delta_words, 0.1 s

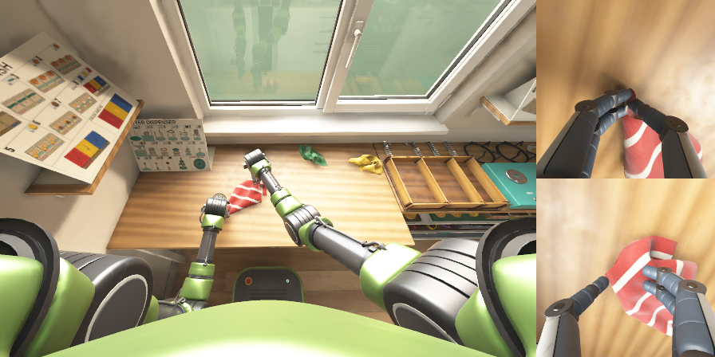R -75 832 524, 2 100 -5, 33 -5 -94, 45, tips 0 -32 146, 12 31 147, -12 31 147. L -216 866 328, 1 100 -2, -29 2 96, 0, tips 0 11 145, 12 -1 145, -12 0 146. Base. Head 0 58. Camera 1673, 0 85 53, 100 0 0

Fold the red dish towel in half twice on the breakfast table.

R left 18 down 5 tipnear 1 ccw 2 tipright 1 open 1t500500500i500500500m500500500 L right 0t500473484i500521488m500523487 B500500500
